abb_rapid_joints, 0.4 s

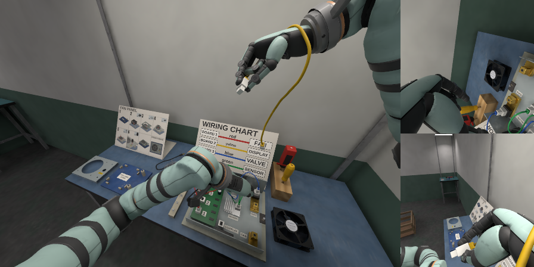R joints 87 56 -21 101 145 -98 86, 375 -66 584, -42 58 -69, 81 59 0, 0, tips 1 32 102, 15 43 104, 5 38 53. L joints 56 13 -41 119 79 -99 -4, 374 -108 266, 54 -19 -82, 33 94 -1, 34, tips 13 -7 105, 13 -71 105, 5 -37 63. Torso joints 296. Base. Camera 123 2 643, 82 3 -57, 3 -100 0
T_ROB_R: MoveAbsJ [87.2,56.1,-21.3,101.1,144.6,-97.7,86.4], vmax, fine, tool0;
T_ROB_R: g_MoveTo 0.0;
T_ROB_R: Set_thumb [1.1,31.6,102.5];
T_ROB_R: Set_index [15.2,43.0,104.2];
T_ROB_R: Set_middle [5.3,37.6,52.7];
T_ROB_L: MoveAbsJ [55.6,13.0,-41.4,118.7,78.6,-99.0,-4.2], vmax, fine, tool0;
T_ROB_L: g_MoveTo 33.9;
T_ROB_L: Set_thumb [12.6,-7.3,104.6];
T_ROB_L: Set_index [12.7,-70.8,105.3];
T_ROB_L: Set_middle [5.4,-36.8,62.6];
Set_torso [295.8];
Set_base [0.0,0.0,0.0];

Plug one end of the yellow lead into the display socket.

T_ROB_R: Set_thumb [15.7,57.1,91.5];
T_ROB_R: Set_index [18.3,21.5,91.4];
T_ROB_R: Set_middle [5.3,37.5,52.6];
T_ROB_L: g_MoveTo 34.1;
T_ROB_L: Set_thumb [12.3,-7.1,104.5];
T_ROB_L: Set_index [12.9,-70.7,105.3];
T_ROB_L: Set_middle [5.4,-36.8,62.7];
Set_base [0.0,0.1,0.0];
